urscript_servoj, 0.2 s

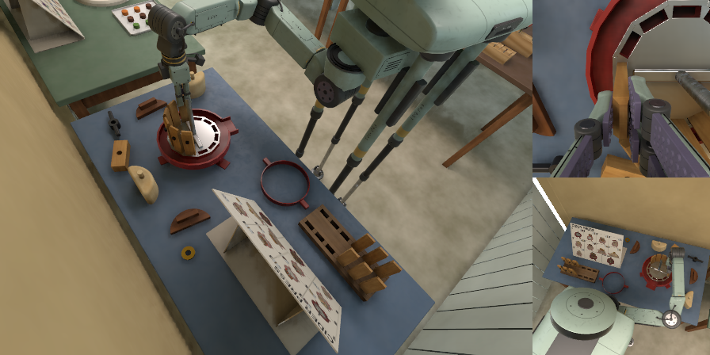R joints 79 103 -78 101 -75 99 -156, 664 -221 182, 0 -1 -100, -1 100 -1, 11. Torso joints 619. Base. Camera 804 453 840, -33 -39 -86, -87 47 12
servoj([1.3773, 1.7953, -1.3665, 1.7654, -1.3170, 1.7222, -2.7170])
rq_move(232)
set_torso([0.619])
set_base([0.000, 0.000, 0.0000])

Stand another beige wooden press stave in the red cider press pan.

servoj([1.3801, 1.7877, -1.3739, 1.7759, -1.3249, 1.7146, -2.7123])
rq_move(255)
